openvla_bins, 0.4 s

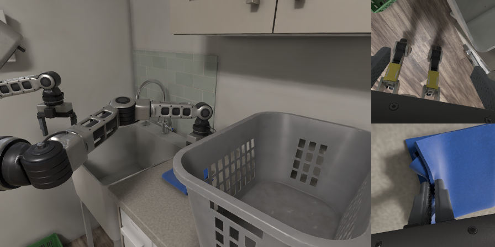R 52 154 893, -7 96 26, -69 14 -71, 7. L -498 37 889, -1 93 36, 100 2 -2, 110. Camera 1436, 1 -93 -36

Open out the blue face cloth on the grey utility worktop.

137 146 145 124 128 130 74 128 128 128 128 128 128 255
